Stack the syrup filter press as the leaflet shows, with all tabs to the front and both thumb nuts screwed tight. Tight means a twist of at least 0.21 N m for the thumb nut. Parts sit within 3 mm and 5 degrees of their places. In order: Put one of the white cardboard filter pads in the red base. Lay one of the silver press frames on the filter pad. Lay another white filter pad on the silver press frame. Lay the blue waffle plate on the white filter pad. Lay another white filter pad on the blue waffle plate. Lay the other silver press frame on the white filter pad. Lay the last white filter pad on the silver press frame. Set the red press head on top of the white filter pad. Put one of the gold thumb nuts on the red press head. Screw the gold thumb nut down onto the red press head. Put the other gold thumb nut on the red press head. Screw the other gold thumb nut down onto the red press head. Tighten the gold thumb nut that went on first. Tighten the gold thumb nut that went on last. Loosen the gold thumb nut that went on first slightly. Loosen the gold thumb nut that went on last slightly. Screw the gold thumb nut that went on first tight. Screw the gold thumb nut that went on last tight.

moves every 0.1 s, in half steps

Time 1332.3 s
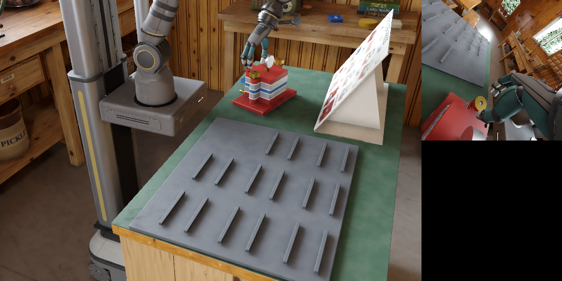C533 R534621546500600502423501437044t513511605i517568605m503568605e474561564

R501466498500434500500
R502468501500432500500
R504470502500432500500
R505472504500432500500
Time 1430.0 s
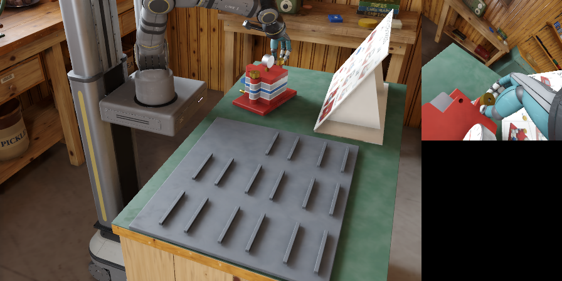C533 R556629572500600499568501573024t513521604i518558605m503558604e465568535

R500498500500452500500
R498498499500442500500e545542467
R498500499500434500500
R498500499500430500500
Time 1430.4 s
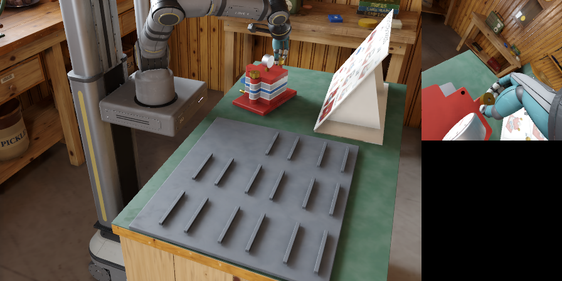C533 R555629572500600498542501591024t514521604i518558605m503557605e472575529

R498498499500430500500t500517495
R500498500500430500500
R500498500500430500500
R500498500500430500500
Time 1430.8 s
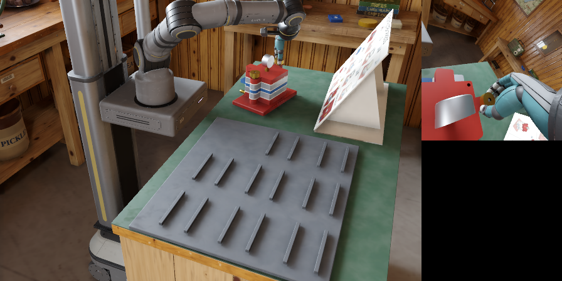C533 R555629572501600499501501600024t513521604i518558605m503557605e483583526

R498498499500434500500
R498498499500440500500
R498498499500450500500
R497498501500462500500
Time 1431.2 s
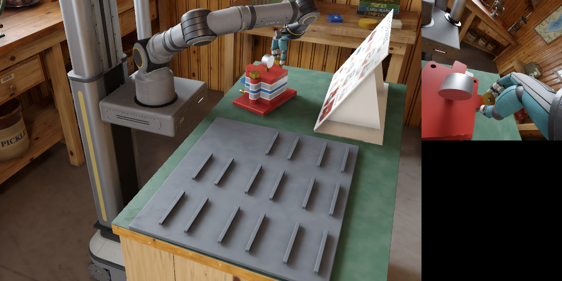C533 R555629572502600500465501594023t512521604i518558605m503558605e492589529

R497498501500474500500
hold
hold
hold
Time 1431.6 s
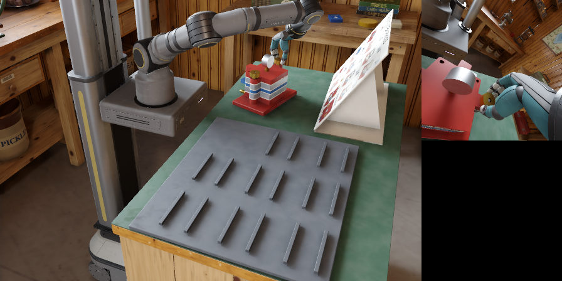C533 R555629572502600500455501589024t512521604i518558605m503557605e495591531

Rt501513497i499492498m500497499
Rt500504499i500497499m500499499
Rt500499500i500501500m500501500
Rt500499500m500502500
Rt500499500i500502500m500502500
Rt500499500i500503500m500503500
Rt500494499i500506500m500506500
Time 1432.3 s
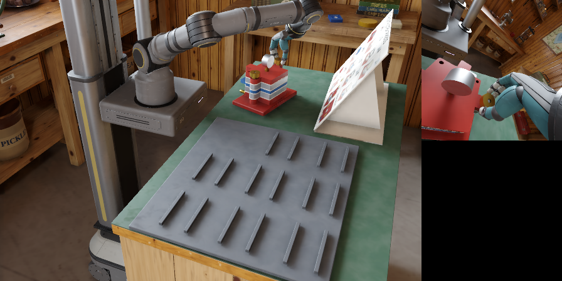C533 R555629572502600500455501589030t512518604i518560605m503560604e495591531

Rt501491500i500507501m500507501
Rt501493500m500506501
Rt501497500
Ri500502500
hold
R501498498500502500500
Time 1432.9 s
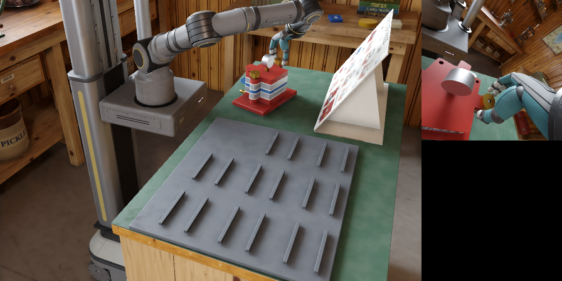C533 R555629572502600500455501589043t513511604i518567606m503567605e495591531

R501498498500512500500
R501498498500526500500
R500500500500546500500e461472480
R498498499500564500500
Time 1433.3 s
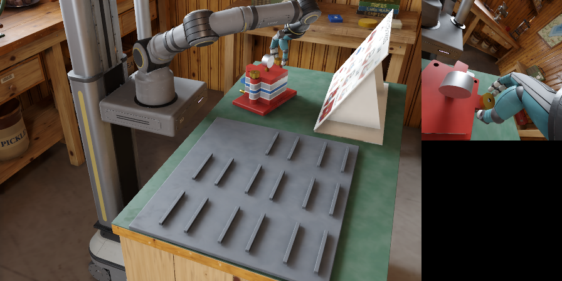C533 R555629572502600499463501593043t513511604i518568606m503567605e492589529

R498500499500582500500
R499498497500594500500
R500498500500600500500
R500498500501602498500
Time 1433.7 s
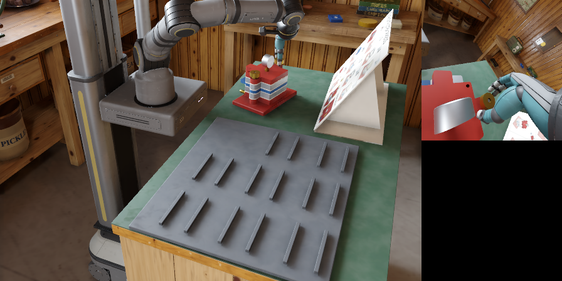C533 R555629572501600498518502598043t513511604i518568606m503567605e479580526

R500500500501602498500
R501500498503602499500e415422570
R501498498503604499500
R501498498500604500500
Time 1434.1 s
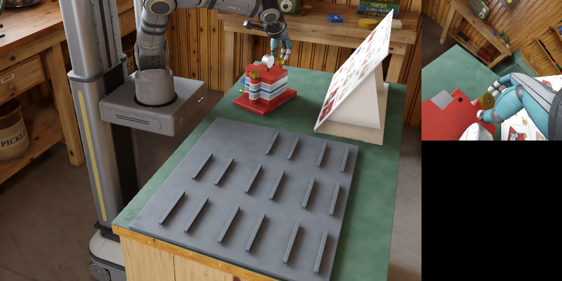C533 R556628573500600499571501570043t513511604i518568606m503567605e464567537

R501498498500604500500
R501502498500602500500
R501508498500600500500
R501508498500600500500
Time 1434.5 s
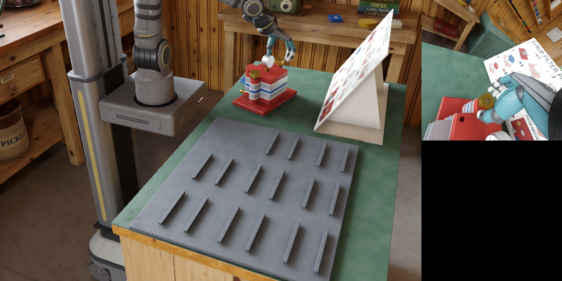C533 R556628572499600498599501516043t513511604i518568606m503567605e456558559

R503504499500600500500
R502500501501602498500
R504496500501604498500
R504496500499606497500
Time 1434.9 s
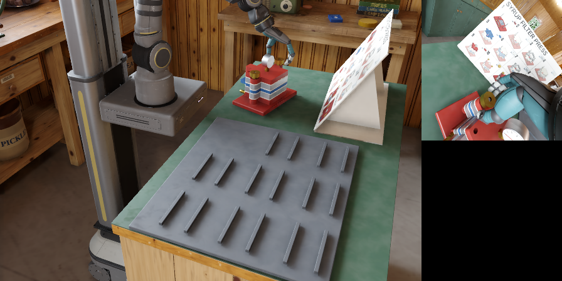C533 R556629572498600500591502458043t513511604i518568606m503567605e458558567

R503496499499606497500
R503496499498604499500
R500498500500596500500e555520570
R500500500500586500500
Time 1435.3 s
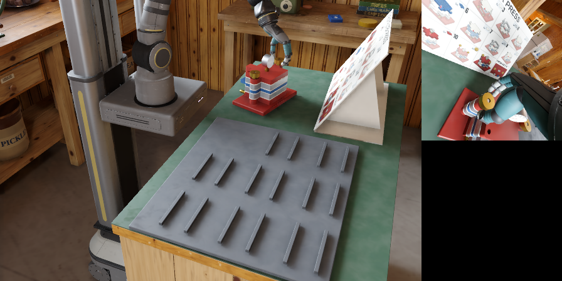C533 R557629572498600500550501413043t513511604i518568606m503567605e467560577

R499500502500568500500
R498498499500552500500
R498500499500530500500
R499500497500514500500
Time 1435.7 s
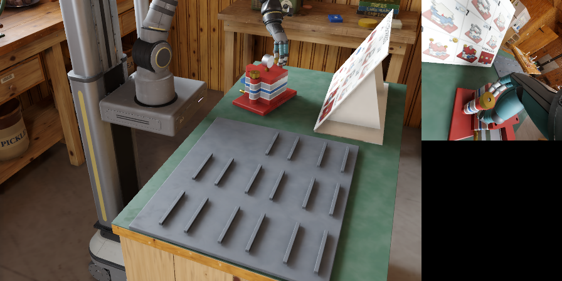C533 R556629572499600501517501402043t513511604i518568606m503567605e473563585

hold
hold
Rt500503501i500498500m500498500
Rt500508501i500492500m500492500
Rt500512500i500488500m500488500
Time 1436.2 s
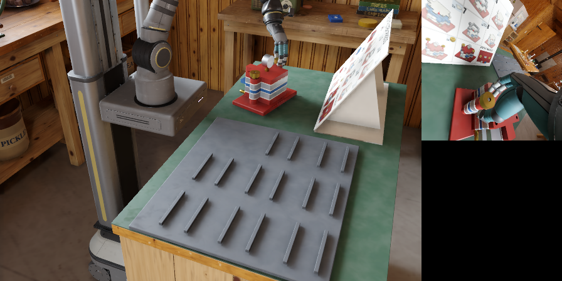C533 R556629572499600501516501401039t513513605i518566606m503565605e474563585

Rt500512500i500488500m500489500
Rt500505499i499496499m500498499
Rt500509498i499494498m500499499
Rt501517495i499490497m501497498
Rt501517495i500488497m501495498
Rt501518494i499486496m501492497
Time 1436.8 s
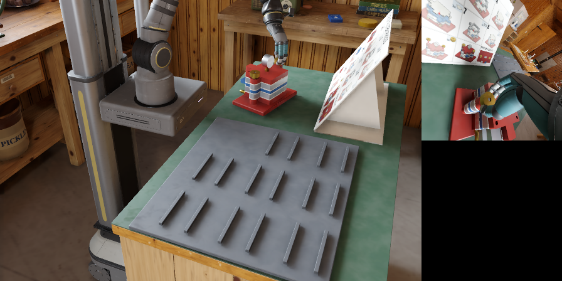C533 R556629572499600501516501401024t513522604i518559605m504558605e474563585

R499498497500494500500i499486496m500492498
R499498497500484500500
R499498497500470500500t501518495m500493498
R499498497500456500500
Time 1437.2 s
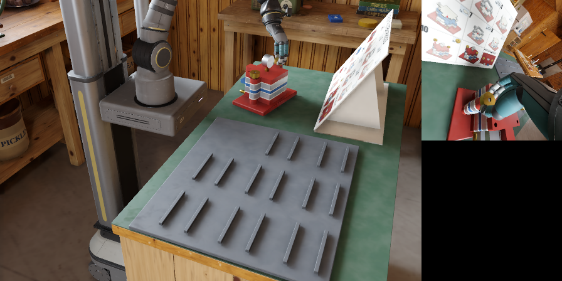C533 R556629572498600500527501404024t514521604i518558605m503557605e472562583

R499496497500444500500
R499498497500436500500
R499498497500432500500
R499498497500428500500
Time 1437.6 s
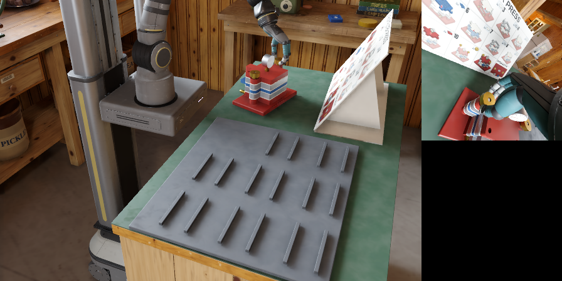C533 R556629572498600500556501417024t514521604i518558605m503557605e465559576

R499498497502428501500
R499498497502428501500
R501498498500430500500
R501498498501430498500
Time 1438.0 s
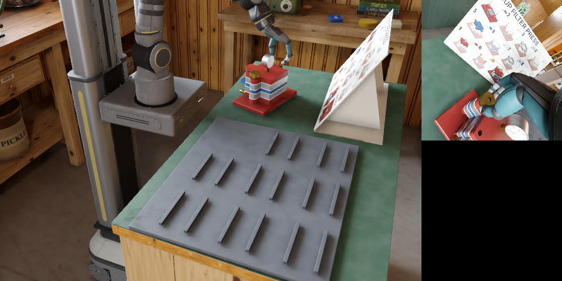C533 R556629572498600499588501453023t514521604i518558605m503557605e459558568

R500498500501428498500t499518495
R498498499500428500500
R498498499500428500500
R498498499500428500500e496502470
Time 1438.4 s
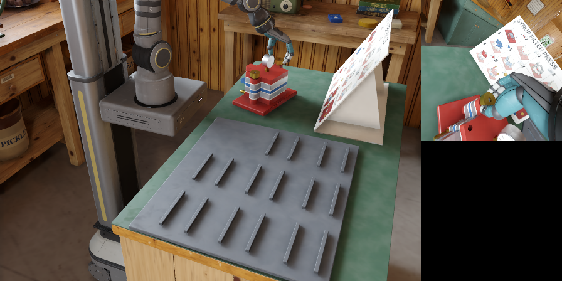C533 R556629573499600499600501493023t512522604i518558605m503558605e456558563

R497498497500428500500
R497498497500428500500
R497498497500428500500e519508462
R499496497500428500500
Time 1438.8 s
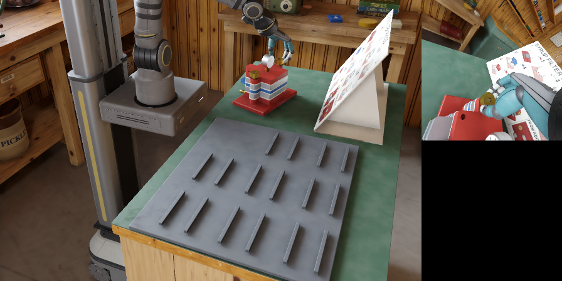C533 R556629573500600498594501534023t512522604i518558605m503558605e457558558

R499498497502428501500
R501498498502428501500
R501498498500428500500
R501498498500428500500
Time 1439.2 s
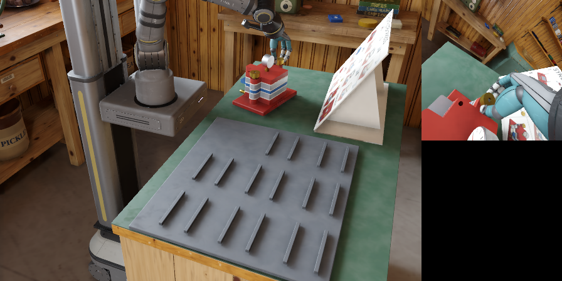C533 R555629573500600499571501570023t512522604i518558605m503558605e463563545

R501498498500428500500
R501498498500428500500
R501498498500428500500
R501498498500428500500
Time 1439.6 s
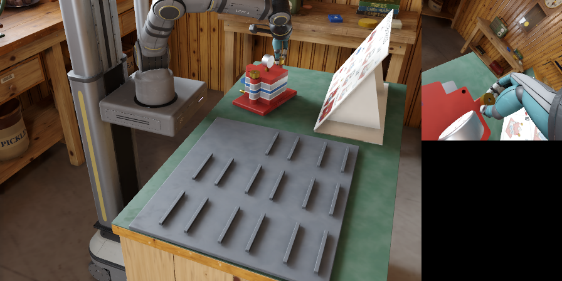C533 R555629572501600499535501594023t512521605i518558605m503557605e472571533

R501498498500428500500
R501498498500428500500
R501496498500430500500
R500496500500430500500
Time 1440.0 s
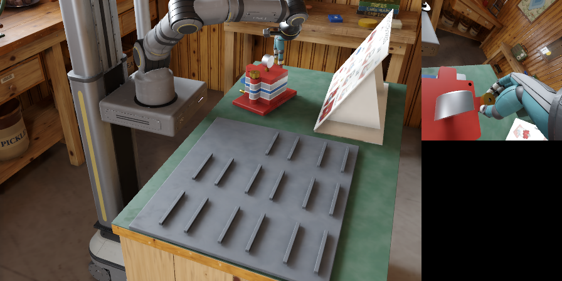C533 R555629572501600500493501600023t513521605i518558605m503557605e483580529

R500496500500434500500
R500498500500440500500
R500498500498452499500
R499498502498466499500t501519494i500489497
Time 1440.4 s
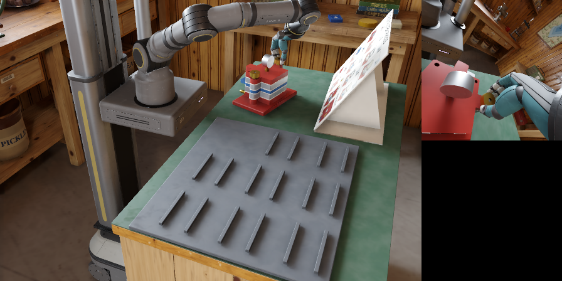C533 R555629572502600500460501592023t513521605i518557605m503557605e492587532

R499498502498480499500
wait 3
Rt500511497i499494499m500496499
Rt500501500i500499500m500499500
R499498502500500500500t500499500i500501500m500501500
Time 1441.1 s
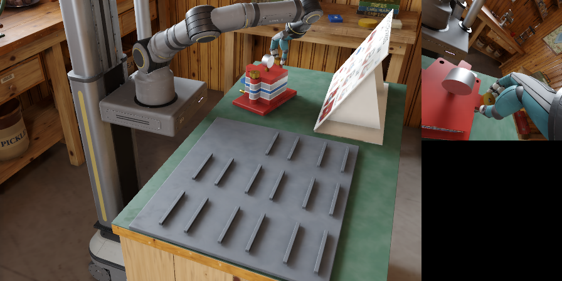C533 R555629572502600500455501589024t513521605i518557605m503557605e494588533

R500498500t500499500i500502500m500502500
Rt500499500i500503500m500503500
Rt500498500i500503500m500503500
Rt500492500i500508500m500508500
Rt500491499m500508500
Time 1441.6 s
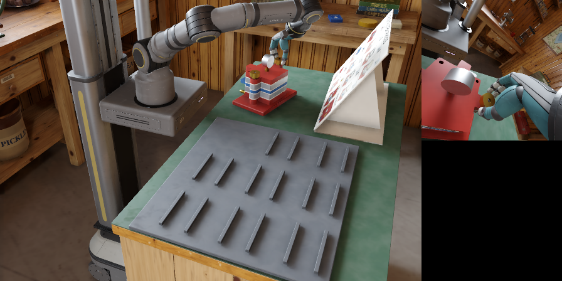C533 R555629572502600500454501589036t513515605i518564605m503563605e495588533

Rt500494500
hold
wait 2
R500498500500506500500e495492502
R500498500500516500500
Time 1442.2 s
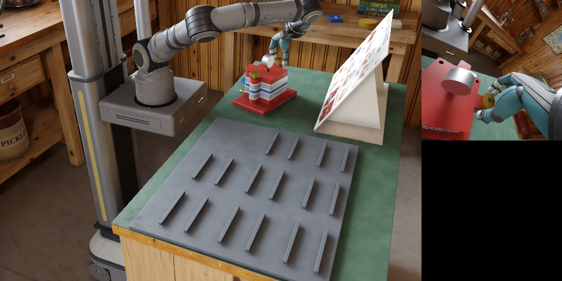C533 R555629572502600500455501589044t513510605i518567605m503568605e494588533

R500498500500534500500
R498498499500554500500
R498498499500572500500
R498498499502586501500e420444489
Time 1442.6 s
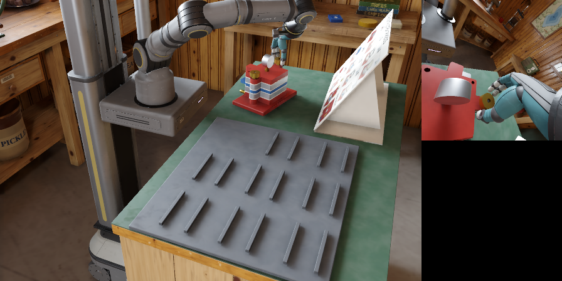C533 R555629572502600499475502597044t513510605i518567605m503568605e488583531

R498498499502596501500
R498498499500602500500
R499500497500604500500
R499500497501604498500
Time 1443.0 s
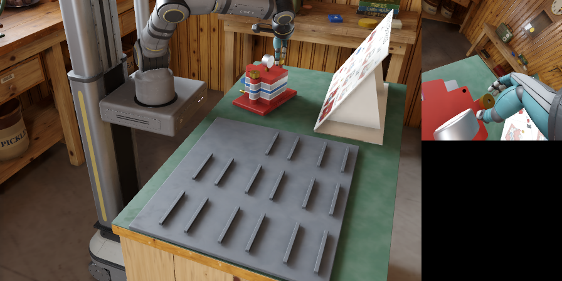C533 R555628573500600498531502595044t513510605i518567605m503568605e473571533

R501500498501602498500
R500498500501602498500
R503500499500602500500
R501504498500604500500e453464613
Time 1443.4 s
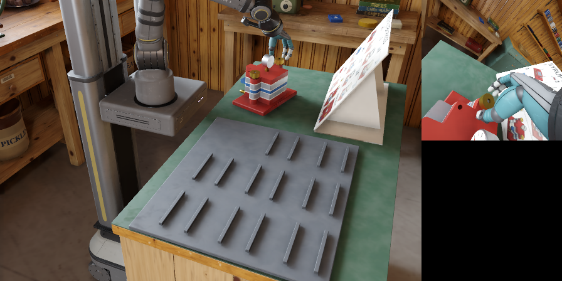C533 R556628573500600498585501553044t513510605i518567605m503568605e460560550

R501506498500602500500
R501504498500602500500
R500500500500600500500
R502498501501602498500
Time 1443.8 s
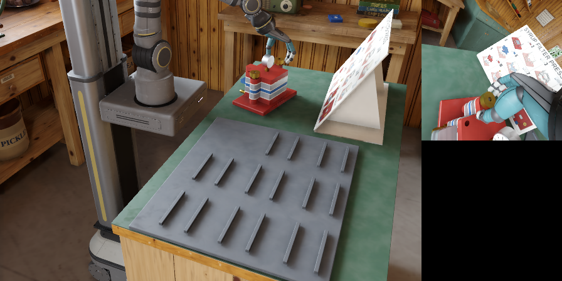C533 R556629572498600498600502496044t513510605i518567605m503568605e456558563

R503496499501602498500
R505496498499604497500
R504498500499606497500
R504498500499606497500
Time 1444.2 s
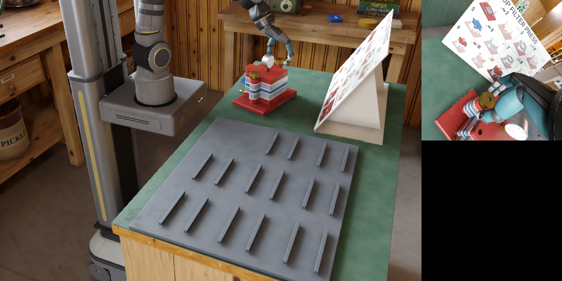C533 R556629572498600500584502446044t513510605i518567605m503568605e460558570

R502498501501602498500
R500498500500592500500
R498500499500580500500
R499500497500562500500
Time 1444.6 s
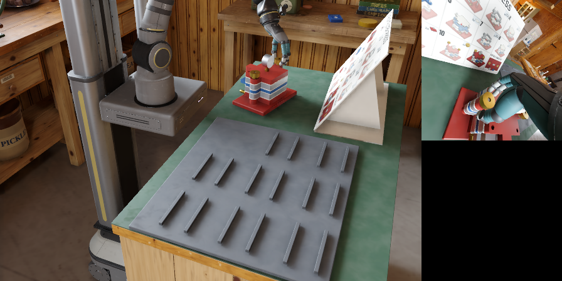C533 R556628572499600501540501408044t513510605i518567605m503568605e470561579

R500500496500542500500
R499500497500522500500
hold
hold
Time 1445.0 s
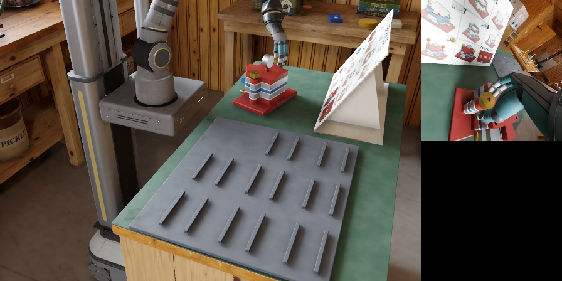C533 R556629572499600501516501401044t513510605i518567605m503568605e474563583

hold
Rt500503500i499498500m500498500
Rt500509500i499493500m500493500
Rt500514500i500488500m500488500
Ri500488500m500488500
Rt500504499i500497500m500499500
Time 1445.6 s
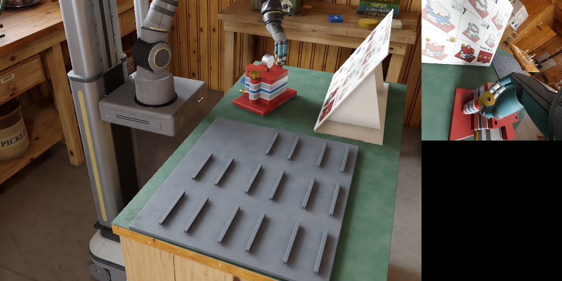C533 R556629572499600501516501401025t513521605i518560606m503558605e474563583

R501498498t500507497i500495498m501501499
Rt501515495i499491497m501499498
Rt501517495i499489497m500496498
Rt501517495i499487497m500494499
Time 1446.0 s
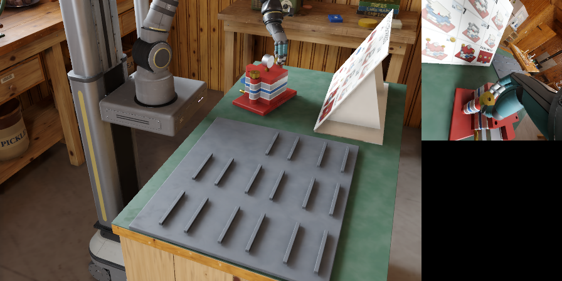C533 R556629572499600501516501401024t513522604i517559605m503558604e474563583

R501498498500494500500
R502500496500486500500t502517495i500486496
R501500498500472500500
R499500497500458500500
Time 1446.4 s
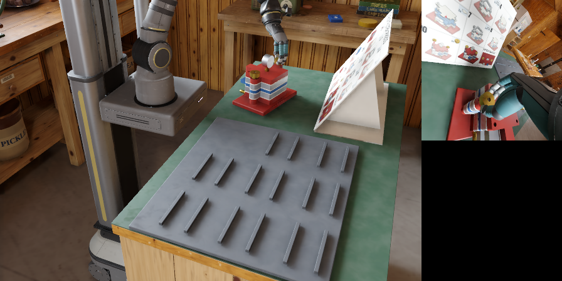C533 R556629572499600500526501403023t513522604i518558605m503557605e472562582

R501498498500444500500
R500498500502436501500
R500498500502432501500
R500498500500430500500
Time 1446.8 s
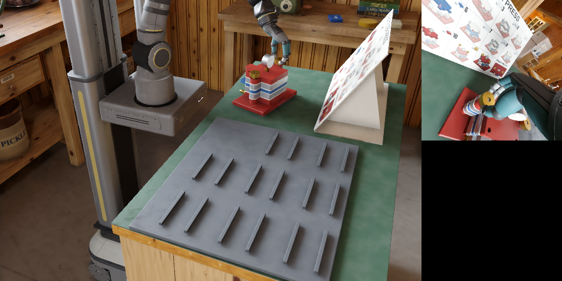C533 R556629572498600500559501420023t513522604i518559605m503557605e466559575

R500498500500428500500
R500498500500428500500
R500498500500428500500
R498498499500428500500
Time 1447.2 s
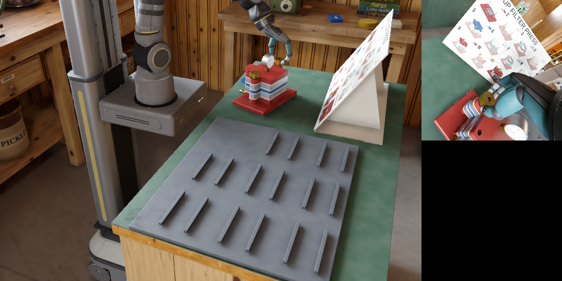C533 R556629572498600499588501452023t512522604i518559605m503557605e459558569

R498498499500428500500
R500498500502430501500
R500498500502430501500
R500498500502428501500e500502476
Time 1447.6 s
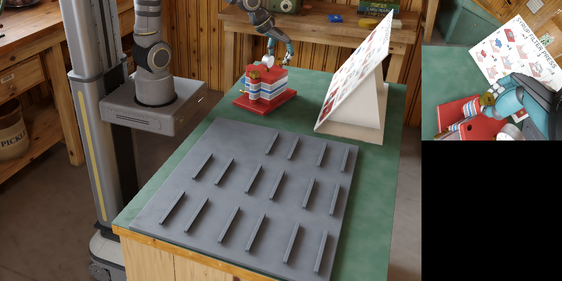C533 R556629572498600499599502486023t512523604i518559605m503557605e455558565

R500498500501428498500t503515496i499488497
R500500500500428500500t503516496i499487497
R498500499500428500500t504517495m500495498
R500500500499428502500t503515496m500496498
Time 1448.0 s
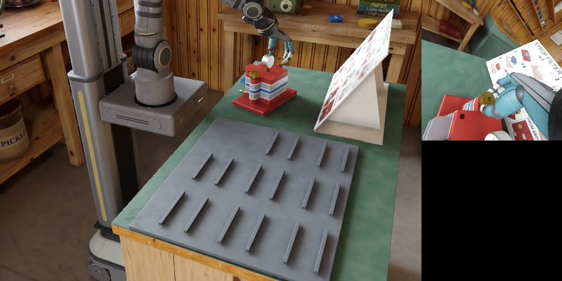C533 R556629572499600498594502533023t513523604i517559605m503557605e457558562

R500498500500426500500t502515495
R501498503501426498500t502516495i500485496m501495498
R499500502501426498500
R499500502503428499500t502515496i500487497
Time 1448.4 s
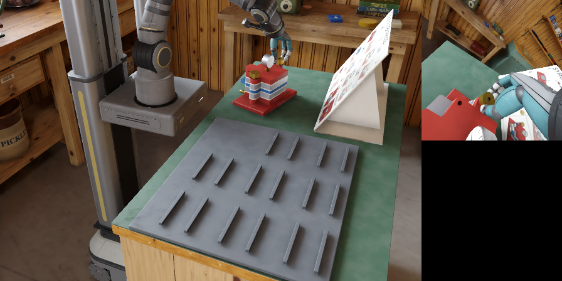C533 R556628572500600498572501570023t512523604i517559605m503557605e467560576

R499500502502428501500
R499500502502428501500t503517495i500487496
R498500499500426500500
R498500499500428500500
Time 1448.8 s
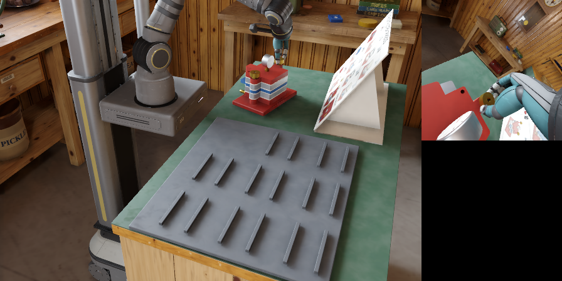C533 R556628572501600498536501593023t512522604i518558605m503557604e479564579

R496500498500428500500
R496500498499428502500e561538501
R498500499499428502500
R498498499499428502500
